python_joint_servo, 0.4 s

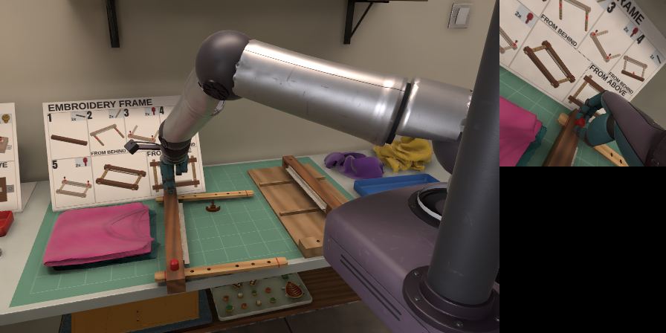R joints -47 80 -40 59 24 18 33, 714 286 56, 6 -1 -100, 99 -10 6, 9, tips 15 35 124, 24 60 125, 6 60 124, -10 43 56, -22 42 51. Torso joints 770. Base. Camera -244 441 538, 85 -35 -40, -37 -93 2
arm.servo_j([-0.823, 1.388, -0.700, 1.026, 0.421, 0.317, 0.580])
arm.gripper.move(0.009)
arm.move_thumb(0.015, 0.035, 0.124)
arm.move_index(0.024, 0.060, 0.125)
arm.move_middle(0.006, 0.060, 0.124)
arm.move_ring(-0.010, 0.043, 0.056)
arm.move_little(-0.022, 0.042, 0.051)
torso.move(0.770)
base.move(0.000, 0.000, 0.000)

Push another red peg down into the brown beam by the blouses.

arm.servo_j([-0.823, 1.399, -0.701, 1.020, 0.423, 0.313, 0.586])
arm.gripper.move(0.000)
arm.move_thumb(0.018, 0.050, 0.119)
arm.move_index(0.022, 0.050, 0.122)
arm.move_middle(0.006, 0.054, 0.122)
arm.move_ring(-0.011, 0.043, 0.056)
